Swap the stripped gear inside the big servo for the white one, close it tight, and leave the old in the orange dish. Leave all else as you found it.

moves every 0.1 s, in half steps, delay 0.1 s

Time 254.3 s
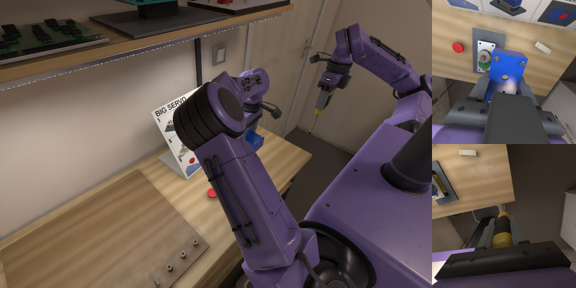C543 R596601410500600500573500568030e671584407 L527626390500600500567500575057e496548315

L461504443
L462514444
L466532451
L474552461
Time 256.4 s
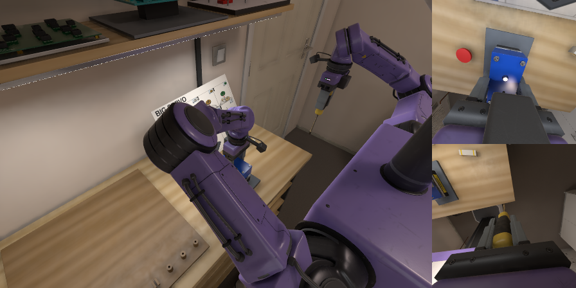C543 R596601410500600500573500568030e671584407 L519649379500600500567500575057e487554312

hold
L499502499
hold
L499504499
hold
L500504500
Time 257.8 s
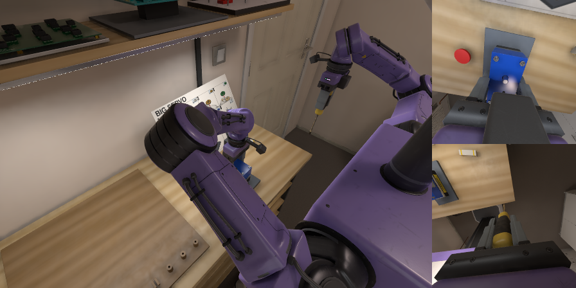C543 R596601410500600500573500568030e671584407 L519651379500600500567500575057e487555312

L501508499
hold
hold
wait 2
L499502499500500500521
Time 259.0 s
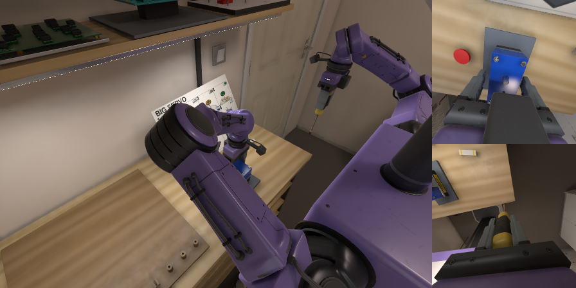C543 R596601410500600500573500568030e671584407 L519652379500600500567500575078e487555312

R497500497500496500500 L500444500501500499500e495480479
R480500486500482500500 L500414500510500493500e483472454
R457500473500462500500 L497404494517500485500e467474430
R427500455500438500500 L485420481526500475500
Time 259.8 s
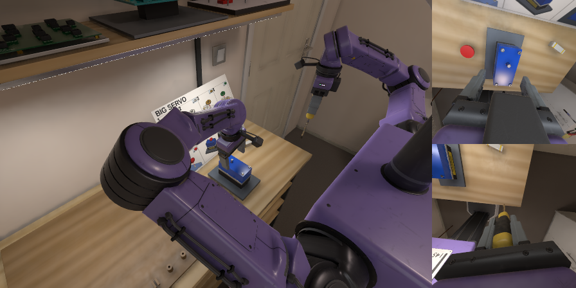C543 R581601401501600500535499594030e655577416 L514635373517597519564474572078e472555286

R375504422499392501500 L447506425540500464460e437606320
R375504422499392501500 L456516433540500464460e457614334
R375504422499392501500 L465530447537500467463e476612363
R375504422499394501500 L484564473528500477500e486584425
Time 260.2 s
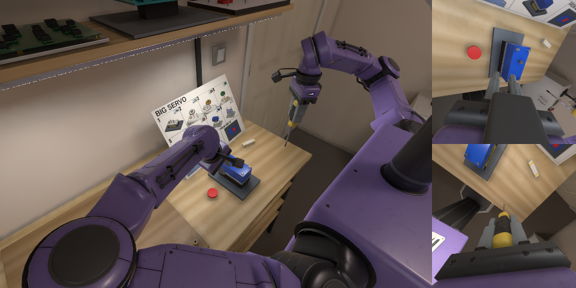C543 R562602390501600500479500598030e631574422 L507636362536585539557447563000e464571260

R375504422497394503500 L504592498e488556492
R377504424497394503500 L519598518e488534538
R377506426497394503500 L523584525501500499500
R381508428499394501500 L517556519
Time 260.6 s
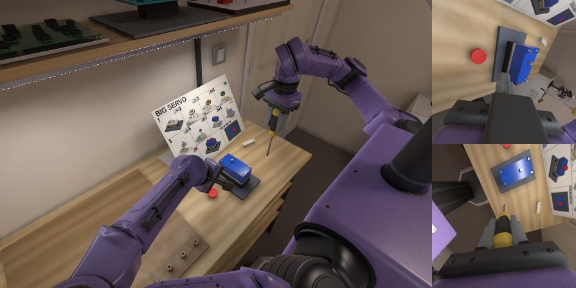C543 R543603378501600500430501572030e605578420 L507648361542578547552437558000e462578260

R390514430500400503500
R417526445500426503500e399556458
R448538464500454503500e437560473
R476534485
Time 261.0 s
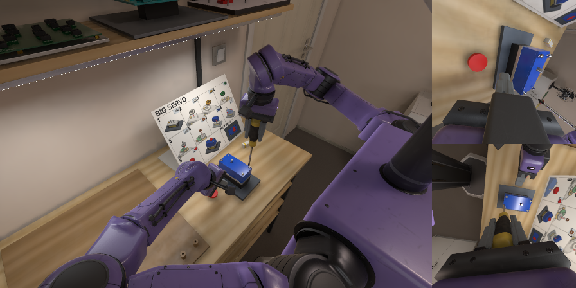C543 R527605368501600500405501530030e587585414 L508654363542578547552437558000e461579263

hold
hold
hold
hold
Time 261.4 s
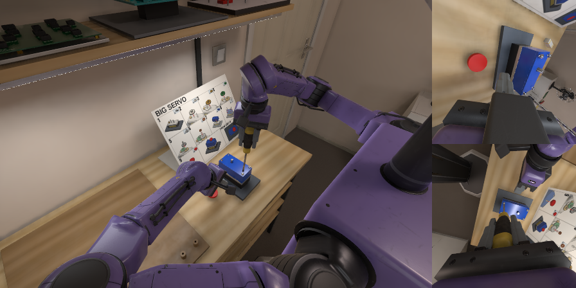C543 R525609367500600500403500525030e586588413 L508654363542578547552437558000e461579263

hold
hold
hold
hold
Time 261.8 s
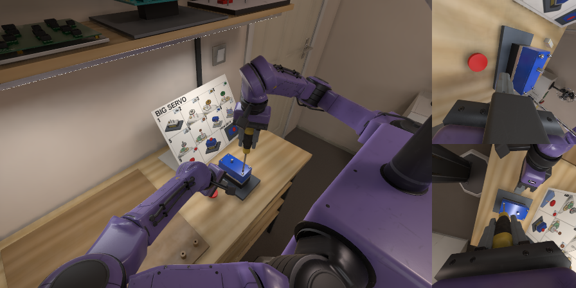C543 R525609367500600500403500525030e586588413 L508654363542578547552437558000e461579263

R501500501
hold
hold
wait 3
L512516511
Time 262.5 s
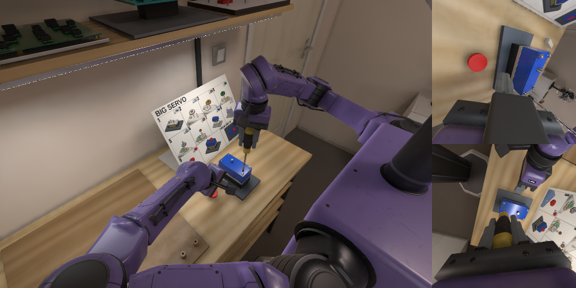C543 R525609367500600500403500525030e586588413 L508654363542578547552437558000e461579263

L520530522
L529542530
L528542532
L522538524
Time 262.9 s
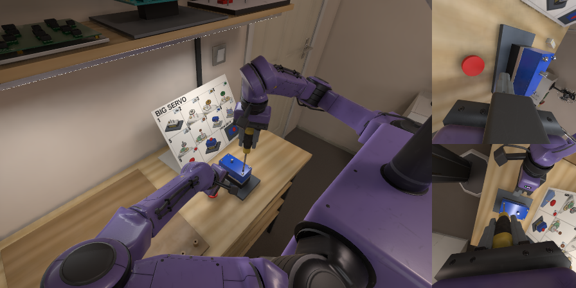C543 R525609367500600500403500525030e586588413 L512659367542578546552437558000e461579271

L512530514
L506524506
L501522501
hold
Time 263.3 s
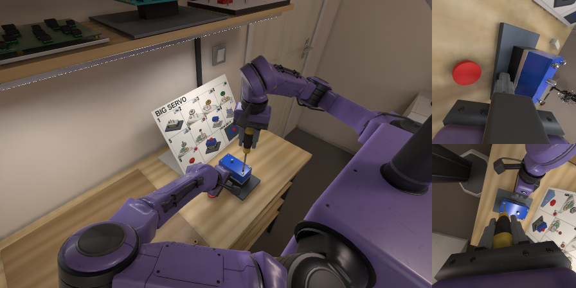C543 R525609367500600500403500525030e586588413 L513663369542578547552437558000e461580275

hold
hold
hold
R499510501
R499520501
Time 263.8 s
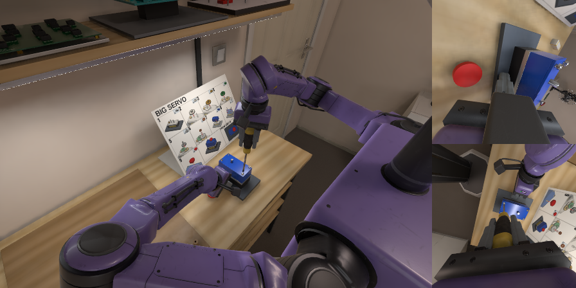C543 R525609367500600500403500525030e586589413 L513663369542577547552437557000e461580275

R500520500
hold
hold
hold
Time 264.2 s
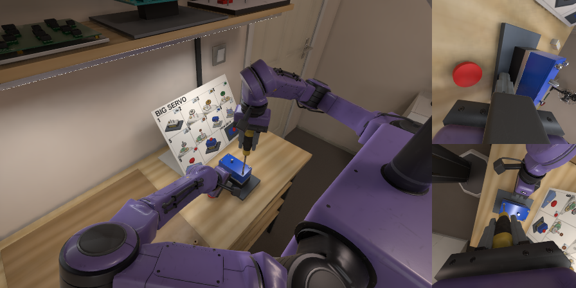C543 R525611367499600500403500525030e586590413 L513663369542577547552437557000e461580275

hold
R499506501500508497500
R499506501500548497500
R499506501499594499500
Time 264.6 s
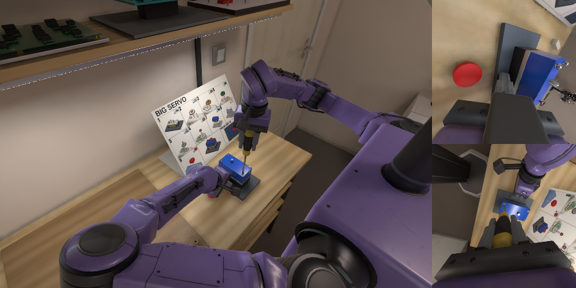C543 R525611367500600500405500530030e586590413 L513663369542577547552437557000e461580275

R500506500500632500500e519450507
R500506500500652500500
R500506500500660497500e523434502
R499506501500662497500
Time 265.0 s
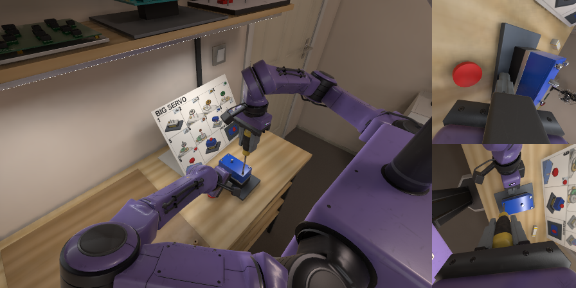C543 R525611366499600500448499586030e590581415 L513663369542577547552437557000e461580275

R499506501500662497500
R499506501499662499500e521426490
R499506501499662499500
R499506501499664499500e519428483
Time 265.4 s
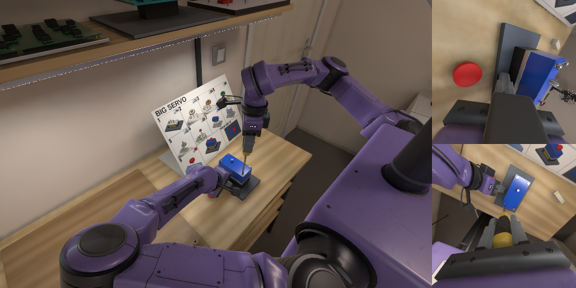C543 R525611366499600500531500595030e593570414 L513663369542577547552437557000e461580275

R499506501499664499500
R499506501499664499500e518428473
R499506501499662499500
R499506501500662497500e516430463
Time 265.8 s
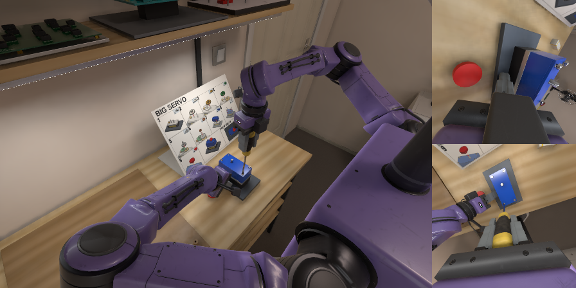C543 R525611366499600500592501539030e597558410 L513663369542577547552437557000e461580275

R499506501499662499500
R499506501499664499500e515432456
R499506501499664499500
R499506501499664499500e512434447
